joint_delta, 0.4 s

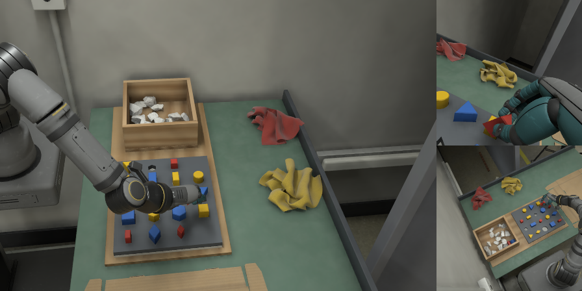R joints 56 37 16 103 69 43 -88, 497 -184 109, 17 47 -87, 98 -5 17, 9, tips 13 27 104, 18 50 105, 4 49 105. Torso joints 504. Base. Camera 421 -851 897, 15 72 -67, 99 -16 5

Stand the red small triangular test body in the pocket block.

R485446525561475459357491t501504499i500498499m500499500
